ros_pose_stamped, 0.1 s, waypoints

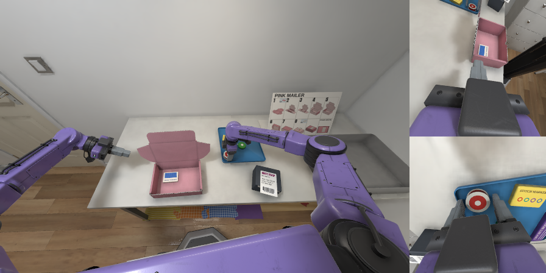R 538 -222 30, -1 0 -100, 100 -9 -1, 67. L 525 291 182, -12 -83 -54, -99 8 11, 0. Base. Head -9 50. Camera 126 -12 726, 63 -10 -77, -16 -99 0
right_pose: {position: {x: 0.5384, y: -0.2225, z: 0.0298}, orientation: {x: -0.738, y: -0.675, z: 0.002, w: 0.002}}
right_gripper: {position: 0.0666}
left_pose: {position: {x: 0.5248, y: 0.2906, z: 0.1825}, orientation: {x: 0.616, y: -0.626, z: 0.289, w: 0.382}}
left_gripper: {position: 0.0000}
base: {forward: 0.0000, left: 0.0000, turn_left: 0.000}
head: {pan: -0.163, tilt: 0.881}

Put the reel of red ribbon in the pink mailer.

right_pose: {position: {x: 0.5364, y: -0.2221, z: 0.0198}, orientation: {x: -0.738, y: -0.675, z: 0.001, w: 0.001}}
left_pose: {position: {x: 0.5241, y: 0.2900, z: 0.1828}, orientation: {x: 0.616, y: -0.626, z: 0.289, w: 0.382}}
left_gripper: {position: 0.0006}
base: {forward: 0.0000, left: 0.0000, turn_left: -0.001}
